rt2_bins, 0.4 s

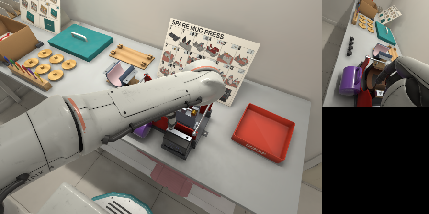R 540 -38 174, -1 0 -100, 43 90 -1, 69, tips 21 5 177, 22 128 178, 9 62 105, -14 57 93, -30 55 84. Base. Camera 223 -234 730, 50 31 -81, 51 -86 -2

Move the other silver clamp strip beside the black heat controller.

0 153 140 126 128 128 52 122 128 128 128 128 128 128 128 128 128 128 128 128 128 128 128 128 128 128
